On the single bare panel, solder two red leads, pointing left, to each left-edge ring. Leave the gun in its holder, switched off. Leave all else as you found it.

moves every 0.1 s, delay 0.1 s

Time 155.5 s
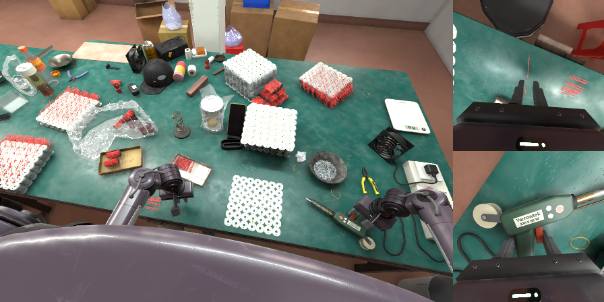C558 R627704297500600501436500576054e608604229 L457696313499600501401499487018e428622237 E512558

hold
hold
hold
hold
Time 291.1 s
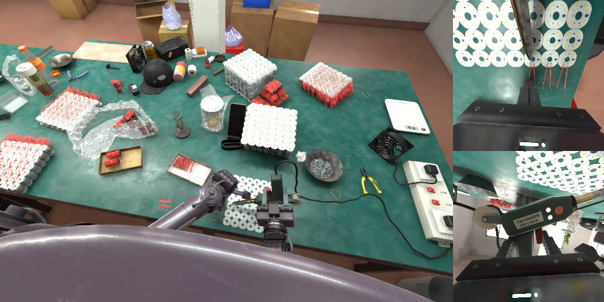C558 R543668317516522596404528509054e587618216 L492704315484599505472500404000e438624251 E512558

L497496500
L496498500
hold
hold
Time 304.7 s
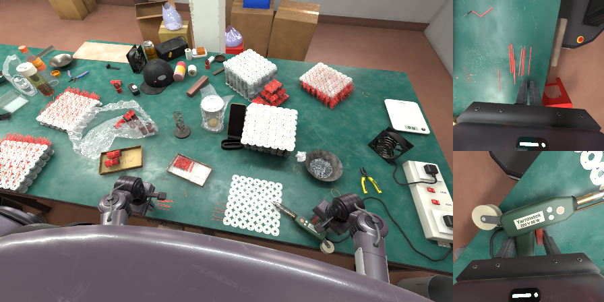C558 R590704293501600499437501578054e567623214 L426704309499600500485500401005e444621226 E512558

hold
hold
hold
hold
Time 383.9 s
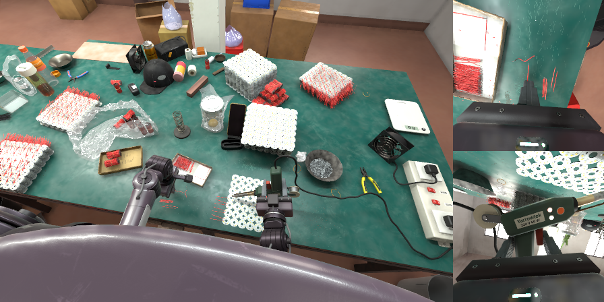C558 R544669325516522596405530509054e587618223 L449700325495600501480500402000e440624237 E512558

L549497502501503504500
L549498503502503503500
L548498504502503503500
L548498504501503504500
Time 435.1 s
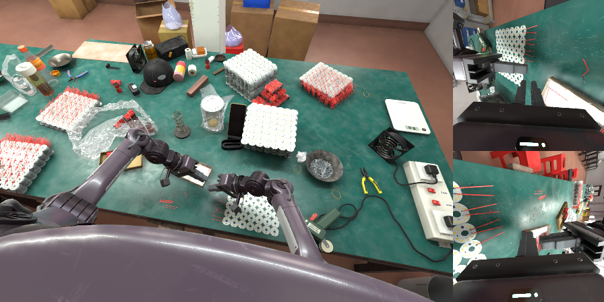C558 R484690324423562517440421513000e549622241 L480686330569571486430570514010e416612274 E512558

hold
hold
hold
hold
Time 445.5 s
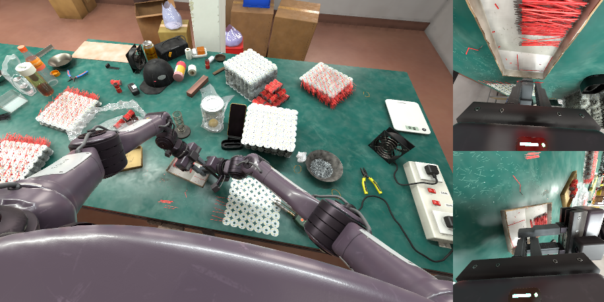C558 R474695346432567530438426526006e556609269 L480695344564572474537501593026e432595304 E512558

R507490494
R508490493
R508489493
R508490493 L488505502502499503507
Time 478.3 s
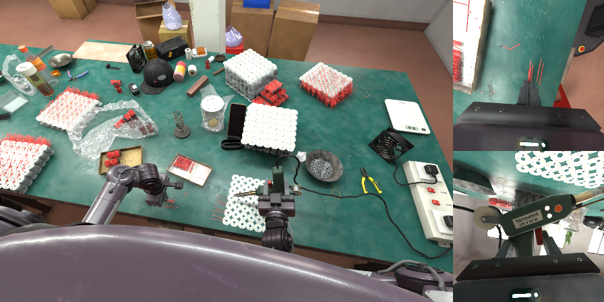C558 R545667324516522596404526510054e593613240 L442700317498600500488500401001e419619241 E512558

R495502500e494504496 L544495511501505504500e516506516
R497501499e497502498 L543495510501504504500e512504521
L545497509501504504500
L546497510501505504500
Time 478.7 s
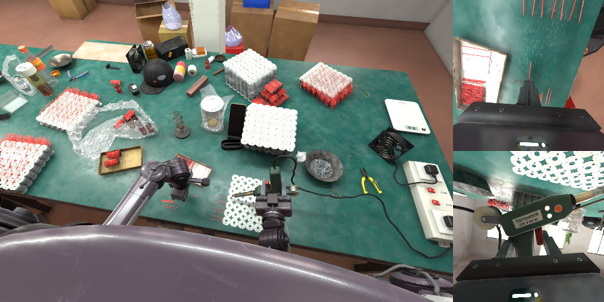C558 R543668325516522596404526510054e591615238 L462699322492600502482500402001e427622247 E512558

L546497512501505504500
L546497513501504504500
L544498511501504503500
L532501504
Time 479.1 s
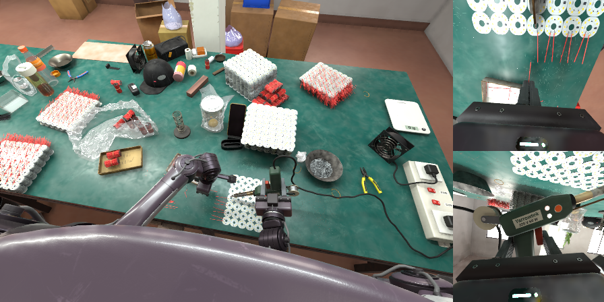C558 R543668325516522596404526510054e591615238 L483698327485599504475500403000e435623260 E512558

L519505496501501500500
L509506493
L502506494
L500505495
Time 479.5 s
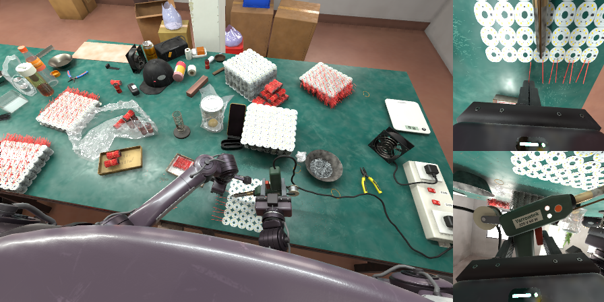C558 R542668324516522596404526510054e590615238 L493700327483598505472500404000e439622265 E512558

L500503496
hold
hold
L500499499
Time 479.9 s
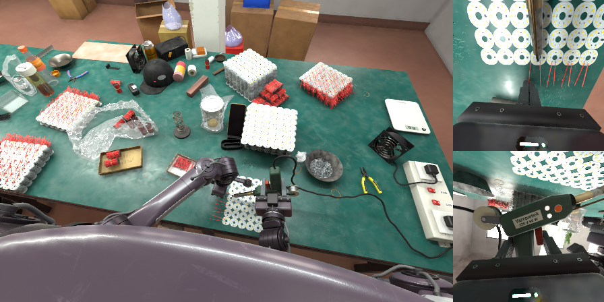C558 R543668324516522596404526510054e591615238 L493702326484599505472500404000e439622265 E512558

hold
hold
hold
hold
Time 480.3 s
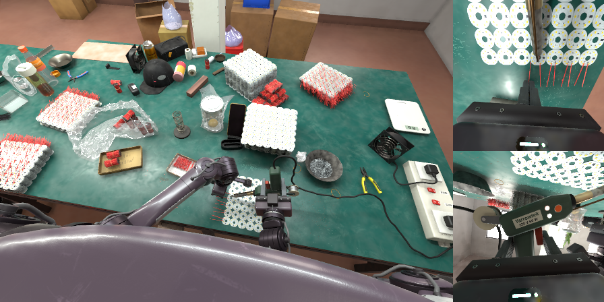C558 R543668324516522596404526510054e591615238 L493702326484599505472500404000e439622265 E512558

hold
hold
R499499500 L497500495
R499500501e498502496 L495500492500501500500
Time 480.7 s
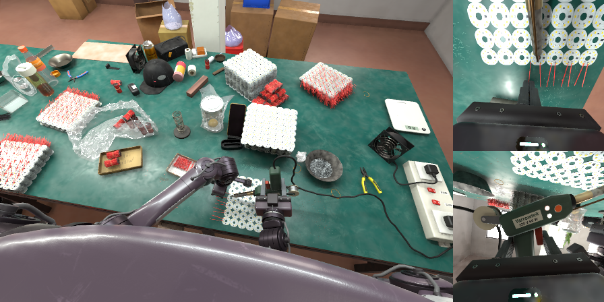C558 R543668324516522596404526510054e591615238 L493702326484599505472500404000e439622265 E512558

R499500501e497503493 L496501493
R499501500e497503494 L498503496
R499504500e496503495
R500506499e496503495
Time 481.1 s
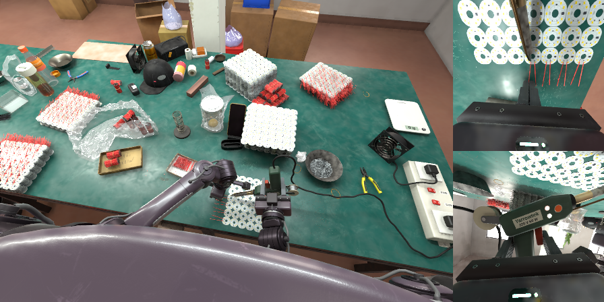C558 R542669325516522596404526510054e590616236 L492703323484599505471500404000e437622263 E512558

hold
hold
hold
hold
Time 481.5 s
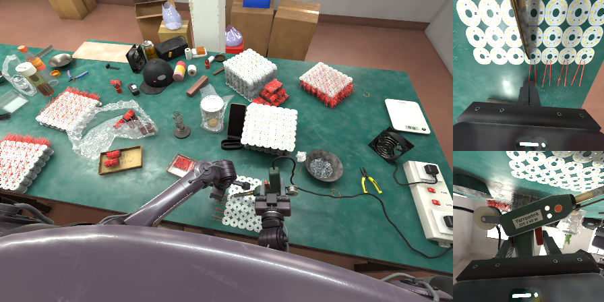C558 R543671325516522596404526510054e589617234 L492703323484599505472500404000e437622263 E512558

R499499499
hold
hold
hold
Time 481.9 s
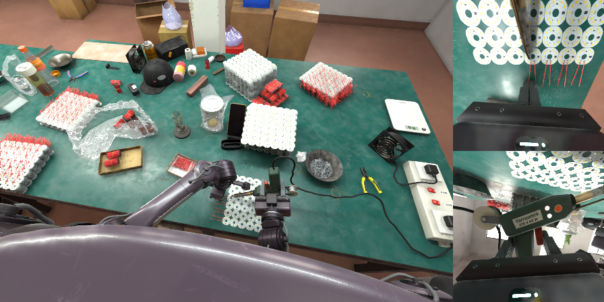C558 R542671325516522596404526510054e589617234 L492703323484599505472500404000e437622263 E512558

hold
R500495499
R501491499e503499495
R501492499e502500493
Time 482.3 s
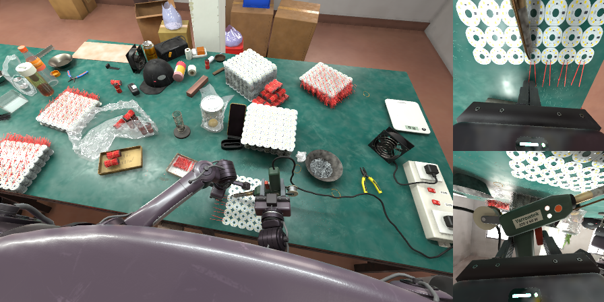C558 R542670325516522596404526510054e589616234 L492703323484599505472500404000e437622263 E512558

R499496498501500500500e499501494
R498499499e497502495
R497500499e496503495
R497501500e496503495
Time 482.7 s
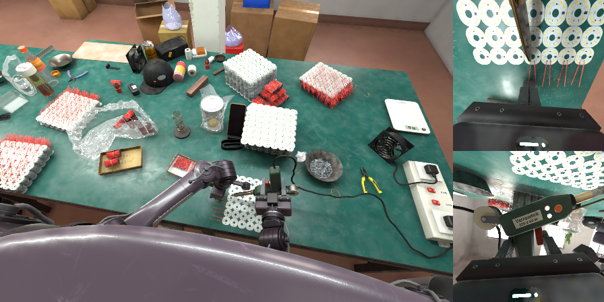C558 R542669325516522596404525510054e589617231 L492703323484599505472500404000e437622263 E512558

R498502499e496502495
R499504499
R500505498
R501503498
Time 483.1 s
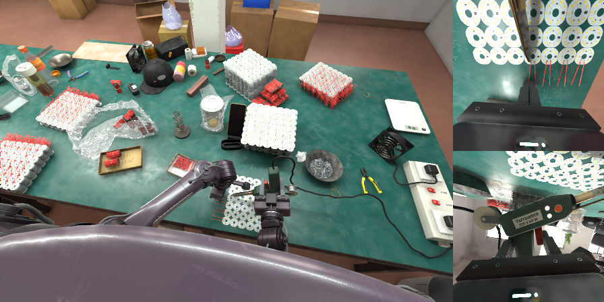C558 R542670325516522596404525510054e587618229 L492703323484599505472500404000e437622263 E512558

hold
hold
hold
hold
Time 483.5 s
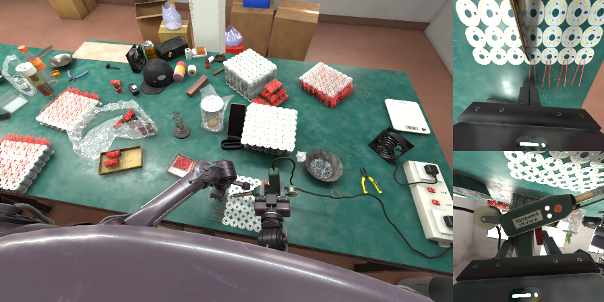C558 R542671325516522596404525510054e587618229 L492703323484599505471500404000e437622263 E512558

hold
hold
hold
R499499499499499498500
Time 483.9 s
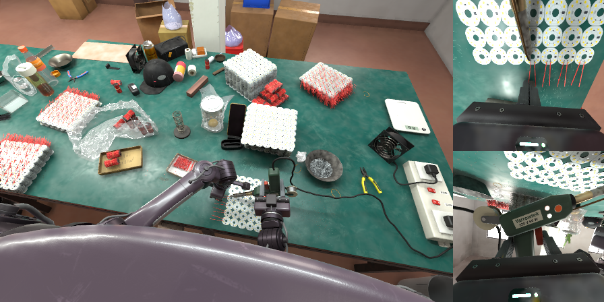C558 R542671325516522596404525510054e587618229 L492703323484599505471500404000e437622263 E512558

hold
hold
hold
R500495499 L500498499
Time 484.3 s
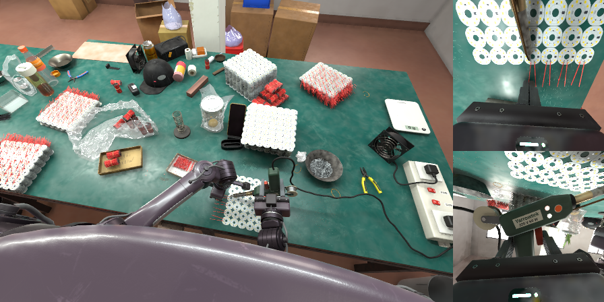C558 R542671325516522596404525510054e587618229 L492703323484599505471500404000e437622263 E512558

R501491499 L499497500
R502492499 L498496502
L498496503
R499498500501501501500 L499498500
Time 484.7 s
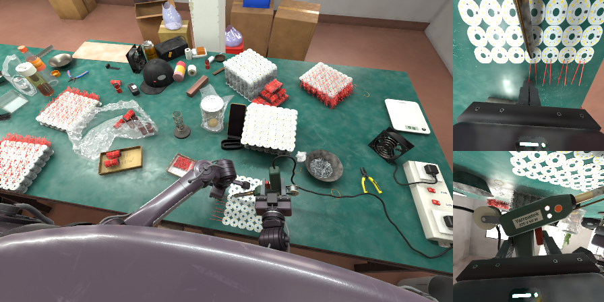C558 R543669325515523596404526509054e589617229 L492702324484599505472500404000e437622263 E512558

R498499501 L500500497
R497500500 L500502496
R497501499 L500502497
R498503499
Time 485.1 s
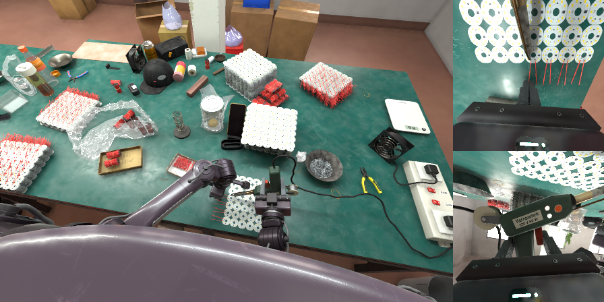C558 R542669325516522596404525510054e587618229 L492702323484599505471500404000e437622263 E512558

R499505500
hold
hold
hold
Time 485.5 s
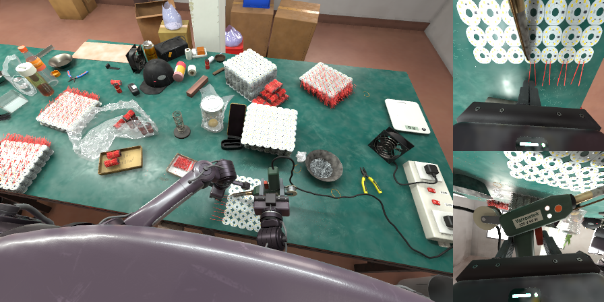C558 R542671326516522596404525510054e586618229 L492702323484599505472500404000e437622263 E512558

hold
hold
hold
hold
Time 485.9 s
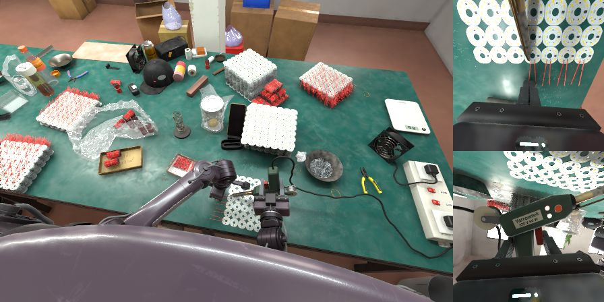C558 R542671326516522596404525510054e586618229 L492702323484599505472500404000e437622263 E512558

hold
hold
hold
hold
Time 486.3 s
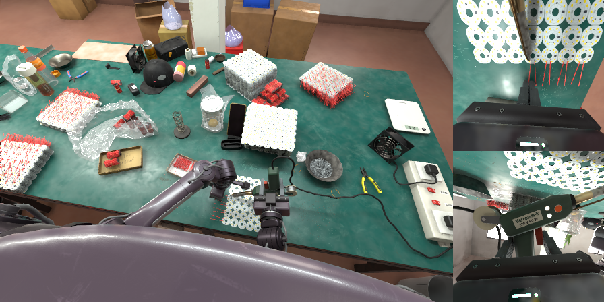C558 R542671326516522596404525510054e586618229 L492702323484599505472500404000e437622263 E512558

hold
R501496499
R502493498
R505492498
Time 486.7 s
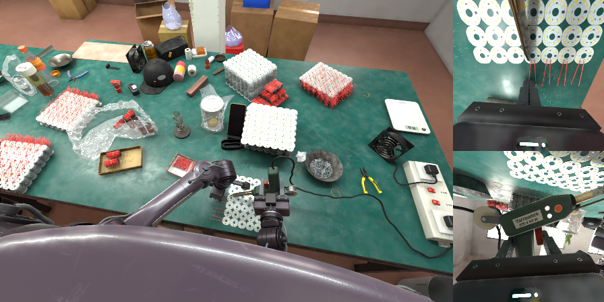C558 R542671326516522596404525510054e587618229 L492702323484599505472500404000e437622263 E512558

R507493498
R505495498
hold
hold
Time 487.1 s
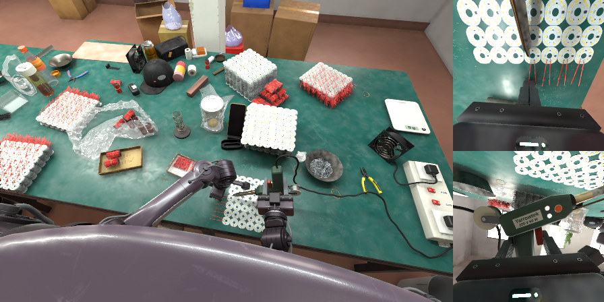C558 R544668325516522596404525510054e590617228 L492702323484599505472500404000e437622263 E512558

hold
L499498499
L498496499
L497496500
